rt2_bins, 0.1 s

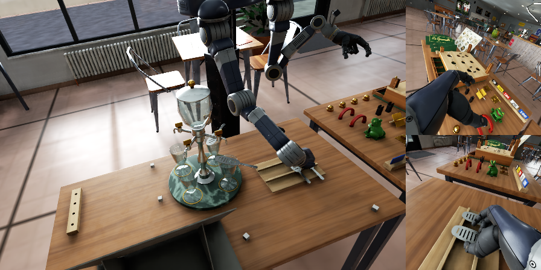R 495 -185 35, -42 17 -89, 35 93 1, 25, tips 15 19 124, 15 75 125, 6 43 74, -10 40 66, -21 39 60. L 431 325 313, 67 -46 -58, -57 -82 0, 85, tips 15 4 124, 24 -96 126, 7 -96 125, -10 -40 66, -21 -39 59. Base. Camera 863 -878 765, -65 46 -61, 63 77 -10

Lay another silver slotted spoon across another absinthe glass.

0 128 128 125 128 128 128 188 128 128 128 128 128 128 128 128 128 128 128 128 128 128 128 128 128 128 128 128 128 31 128 128 128 128 128 128 128 128 128 128 128 128 128 128 128 128 128 128
